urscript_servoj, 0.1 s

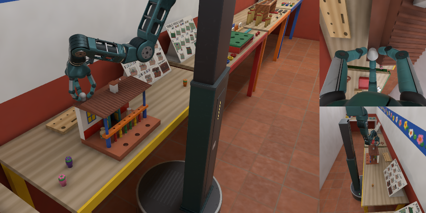R joints -63 21 91 -42 -107 -106, 329 332 238, -1 -1 -100, -90 44 1, 32, tips 0 -24 152, 21 12 152, -21 12 153. Torso joints 836. Base. Camera -396 1035 774, 39 -76 -53, -89 -46 0
servoj([-1.0957, 0.3648, 1.5921, -0.7289, -1.8638, -1.8421])
rq_move(200)
set_thumb([0.000, -0.024, 0.152])
set_index([0.021, 0.012, 0.152])
set_middle([-0.021, 0.012, 0.153])
set_torso([0.836])
set_base([0.000, 0.000, 0.0000])

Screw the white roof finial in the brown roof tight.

servoj([-1.0856, 0.2939, 1.7003, -0.6455, -1.6768, -2.1261])
set_base([0.000, 0.000, 0.0003])
